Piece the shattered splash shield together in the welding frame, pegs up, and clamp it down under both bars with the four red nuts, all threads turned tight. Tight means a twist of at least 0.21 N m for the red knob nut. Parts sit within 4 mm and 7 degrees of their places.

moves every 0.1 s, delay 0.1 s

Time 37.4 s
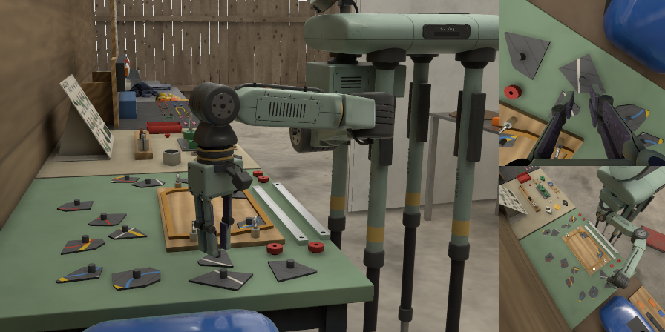C513 R486592494500600501425501434026e561543541

hold
R501501499
R503507497
R505513494499500501500
R506518493e507507500
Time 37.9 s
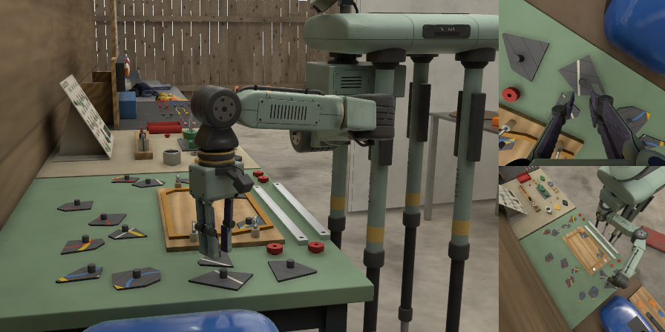C513 R486594493500600500425500434026e561543541

R506520494500500500500e503506499
R504518497
R501514499
R500507500
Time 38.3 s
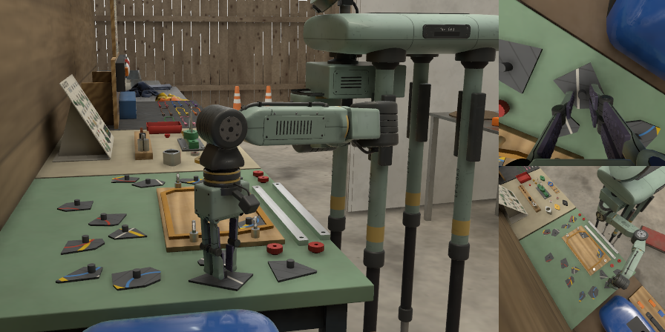C513 R488602491500600500425500434026e563547541

hold
hold
R500500500500500500474
hold
hold
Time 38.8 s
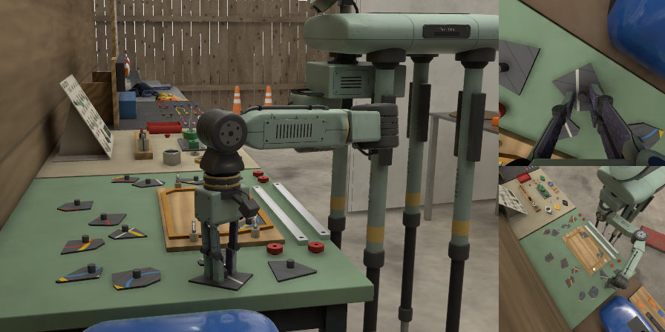C513 R488603491500600500425500434024e563548541

hold
hold
hold
hold
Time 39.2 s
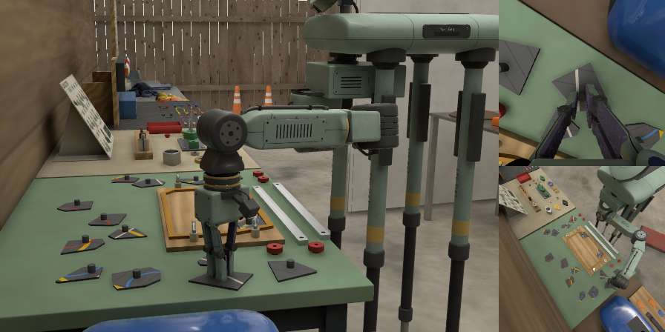C513 R488603491500600500425500434012e563548541

hold
R500499500
R500491500
R500480501
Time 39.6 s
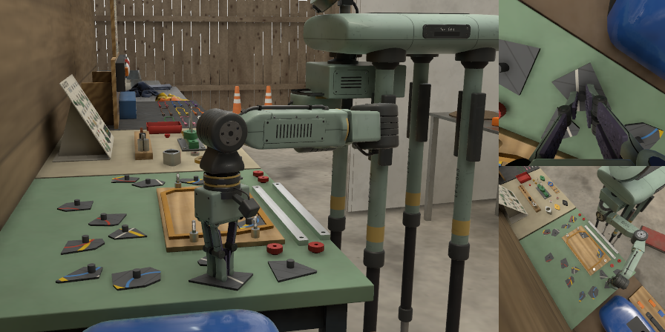C513 R488602491500600500425500434012e563548541

R498469507500503500500
R494464516500508500500e499479505
R489470532500515500500
R484480547500522500500
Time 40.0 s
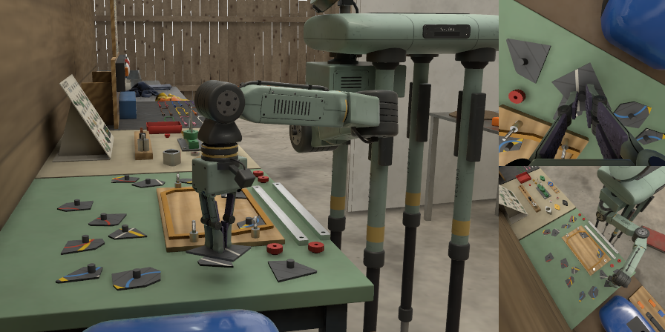C513 R487589496500600499420499440012e563542542

R481490557500527500500e504496502
R479497560501529499500e500496501
R479500562501530499500e495498499
R479501562501530500500e492501498
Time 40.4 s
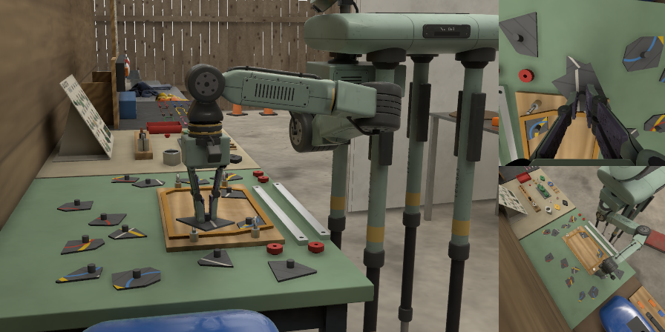C513 R478585520500600499403500477012e565538543

R480501559502529500500e488502497
R481502553502526500500e485502496
R486510538501518500500
R492518523501511500500
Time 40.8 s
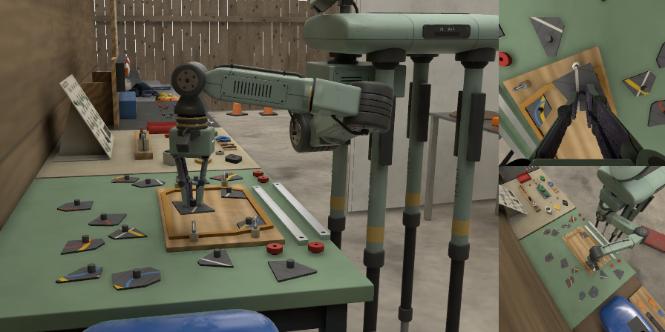C513 R470586545500600499402500518012e560538542

R496521510
R498519503
R500511501500500501500
R500504500
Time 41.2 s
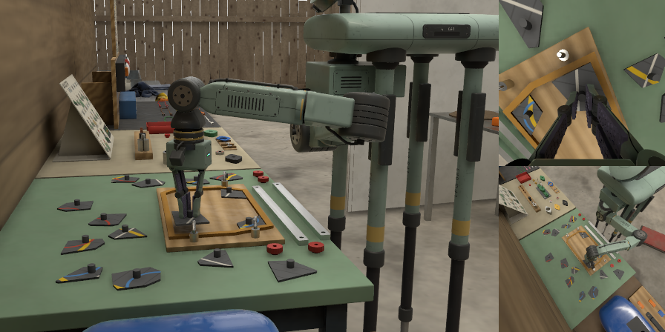C513 R469594549500600500403500524012e558543541

hold
hold
R500503501500501500500
R501506501500502500500e500498501
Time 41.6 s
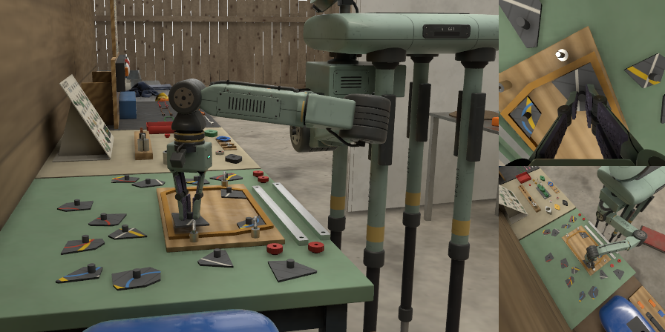C513 R469595549499600500403499524012e558544541

R501508501
R500508501
R500508500
R500506500
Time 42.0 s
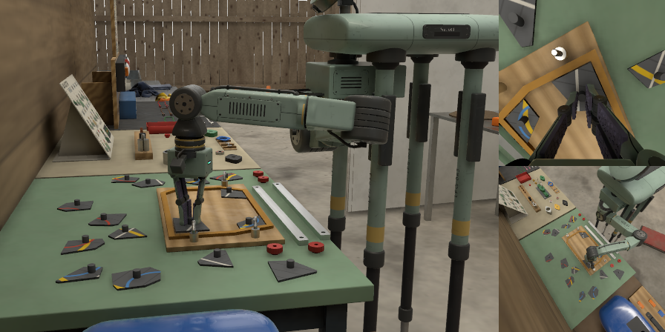C513 R469598549499600500403499526012e559544541

R500503500
R499501499
R499501498
hold
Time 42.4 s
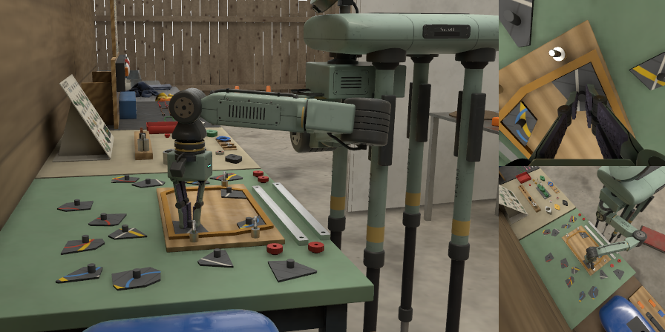C513 R468599549499600500403499526012e559545540

hold
hold
R499500500500500500514
hold
R500500500
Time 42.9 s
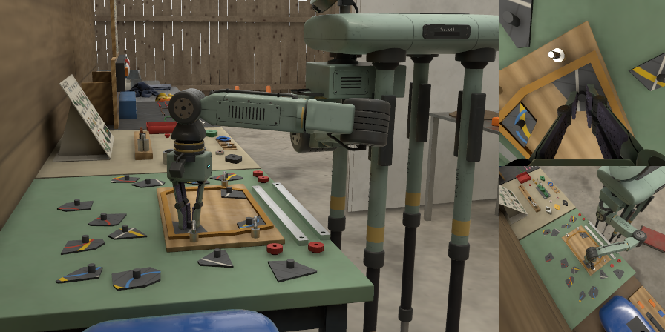C513 R468600549499600500403499526015e558546540

hold
hold
hold
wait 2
R500491500
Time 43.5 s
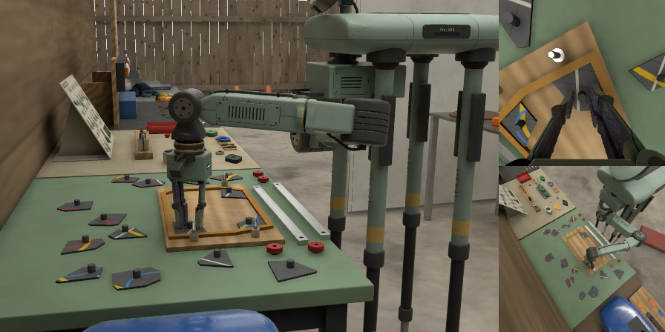C513 R468600549499600500403499526026e558546540

R500481499
R499474496500499500500
R496472491500496499500e495484503
R491481477500490499500e490487502
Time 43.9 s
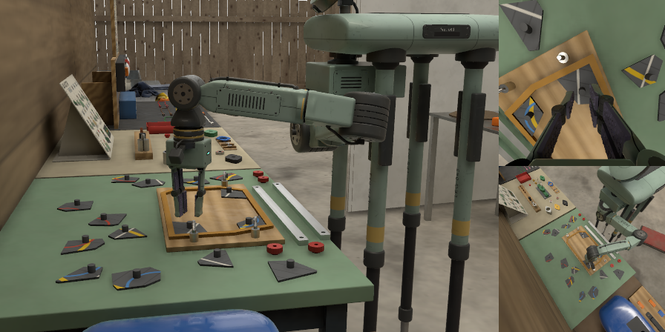C513 R468591547499600500403499525026e558543541

R486492463500484500500e486493500
R481498451500479500500e480498498
R479499445500477500500e474499498
R479500443499476500500e470502498
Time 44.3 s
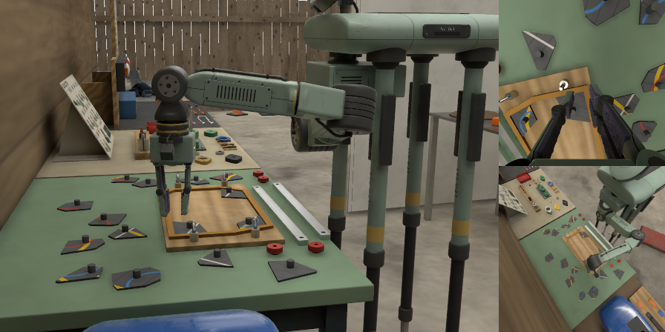C513 R461587530500600501400500499026e551539541

R478501441499474500500e464503499
R478501442499475501500e461502501
R479501447498477501500e459503503
R484503458498482500500e464505504
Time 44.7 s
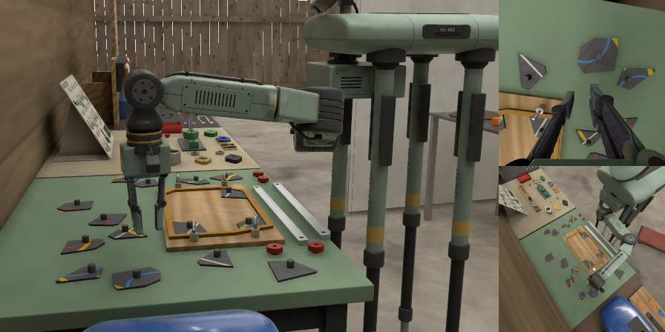C513 R452587505500600502407501462026e536540541

R489507471498488500500e474506503
R494511483498493500500e487507501
R498512494e499505499
R499508499
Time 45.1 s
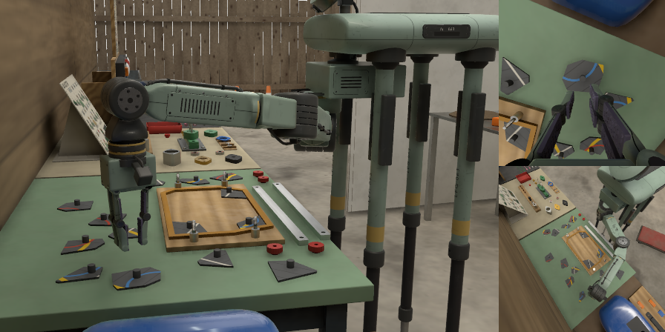C513 R448590494500600501415501448026e523543542

hold
hold
hold
R503507496
R505514493
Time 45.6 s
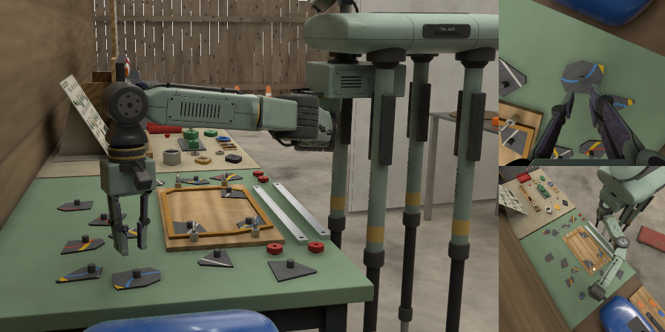C513 R448592494500600500414500448026e523543542

R506519491
R505520492
R503518495
R501514499
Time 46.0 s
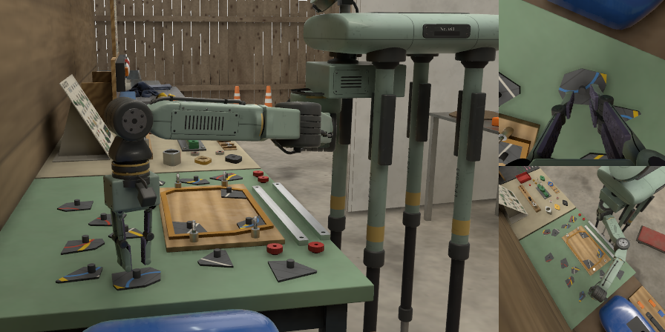C513 R450599491500600500414500448026e525548540

R500508500
hold
hold
R500500501500500501474
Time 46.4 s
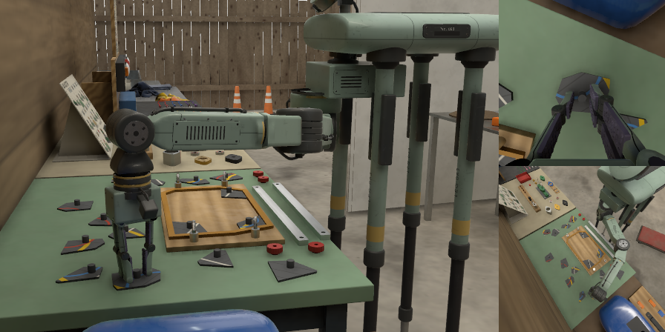C513 R450603490500600500414500448026e525550540

hold
R500500500
hold
hold
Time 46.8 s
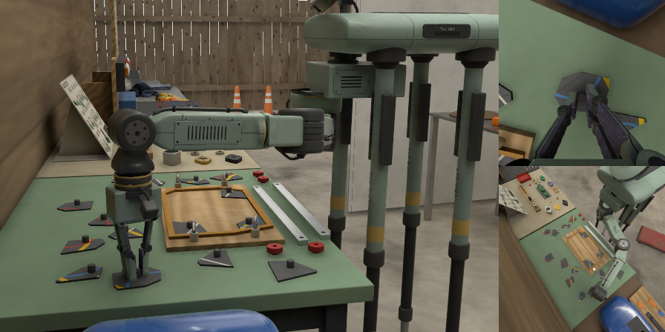C513 R450603490499600500414499448013e526550540

hold
hold
hold
R500499500
